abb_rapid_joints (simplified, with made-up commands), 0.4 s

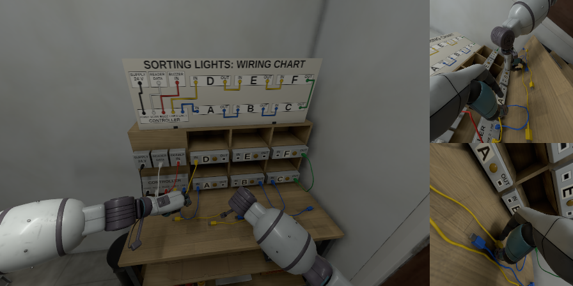R joints 41 26 -43 105 -6 -90 28, 695 -182 22, 6 -47 -88, 100 6 4, 13, tips 21 35 153, 23 81 155, 9 54 93. L joints 76 66 -89 124 21 -18 23, 613 138 138, 55 -16 -82, -33 87 -38, 11, tips 22 -36 153, 24 -80 155, 9 -55 93. Torso joints 540. Base. Head 0 29. Camera 156 0 695, 88 0 -48, 0 -100 0
T_ROB_R: MoveAbsJ [41.1,26.5,-42.5,105.1,-5.9,-90.3,27.6], v10, fine, tool0;
T_ROB_R: g_MoveTo 12.6;
T_ROB_R: Set_thumb [21.2,34.6,153.4];
T_ROB_R: Set_index [23.2,81.1,155.1];
T_ROB_R: Set_middle [9.0,54.2,92.9];
T_ROB_L: MoveAbsJ [76.3,66.4,-88.9,123.8,20.9,-18.0,23.5], v10, fine, tool0;
T_ROB_L: g_MoveTo 10.6;
T_ROB_L: Set_thumb [21.6,-36.0,153.3];
T_ROB_L: Set_index [23.5,-79.6,154.7];
T_ROB_L: Set_middle [8.6,-54.6,92.7];
Set_torso [539.8];
Set_base [0.0,0.0,0.0];
Set_head [-0.1,28.7];

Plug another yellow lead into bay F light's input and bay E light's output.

T_ROB_R: MoveAbsJ [41.0,26.3,-42.6,104.9,-6.1,-90.0,27.7], v10, fine, tool0;
T_ROB_R: g_MoveTo 13.8;
T_ROB_R: Set_thumb [22.8,33.8,153.2];
T_ROB_R: Set_index [23.2,81.3,155.1];
T_ROB_R: Set_middle [8.9,54.2,93.1];
T_ROB_L: Set_thumb [21.6,-35.6,153.3];
T_ROB_L: Set_index [23.4,-79.5,154.7];
T_ROB_L: Set_middle [8.6,-54.6,92.9];
Set_base [0.1,0.0,0.0];
